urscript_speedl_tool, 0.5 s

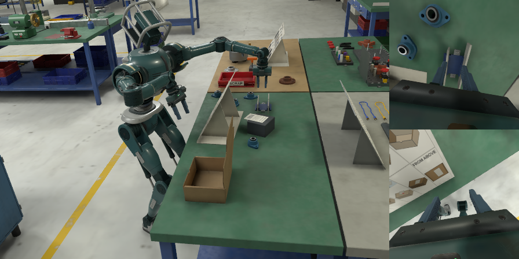R -129 827 1783, 30 94 -18, -52 0 -86, 70. L 352 858 2185, -1 100 0, 97 1 -26, 34. Base. Camera 986, -4 46 89, 100 8 0

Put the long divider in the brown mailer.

speedl(in_tool([0.000, 0.000, 0.000, 0.00, 0.00, 0.00]), a=5) # right
rq_move(92) # right
speedl(in_tool([-0.039, 0.075, 0.066, -0.01, 0.00, -0.12]), a=5) # left
rq_move(176) # left
set_base([0.000, 0.000, 0.000])
